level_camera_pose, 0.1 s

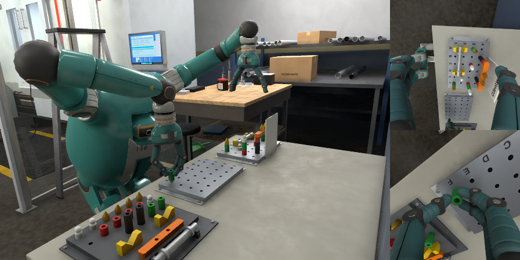R -90 339 767, 1 100 0, 91 -1 42, 8, tips 0 -13 146, 12 12 147, -12 12 147. L 217 164 1176, 0 100 0, 82 0 -58, 126, tips 0 75 145, 12 -74 147, -12 -74 147. Base. Camera 390, -1 27 96, 100 4 0
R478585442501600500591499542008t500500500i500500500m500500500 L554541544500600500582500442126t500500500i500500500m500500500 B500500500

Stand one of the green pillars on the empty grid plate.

R478586442501600500591499542000t500506498i500495499m500494498
